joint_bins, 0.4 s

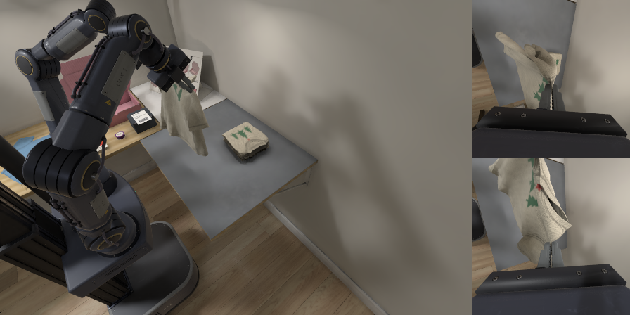R joints -4 11 37 67 -34 84 -61, 479 -127 1240, 52 14 -84, 85 0 53, 3. L joints -29 16 19 65 -34 84 -53, 475 47 1238, 52 -15 -84, 85 -1 53, 3. Torso joints 430. Base. Camera 225 -729 1582, 38 57 -73, 79 -61 -7

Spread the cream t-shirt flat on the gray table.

124 126 128 126 129 133 129 3 125 126 129 126 126 133 129 0 128 128 128 128
